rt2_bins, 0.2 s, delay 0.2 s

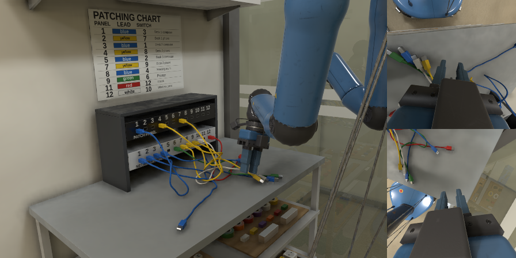R 386 -340 219, 38 7 -92, 56 -81 17, 24. L 386 -37 66, 0 30 -95, 25 92 29, 28. Base. Camera -139 761 437, 67 -70 -24, -73 -69 -4

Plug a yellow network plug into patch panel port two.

0 128 128 128 128 128 128 190 136 120 127 113 130 149 169 128 128 128
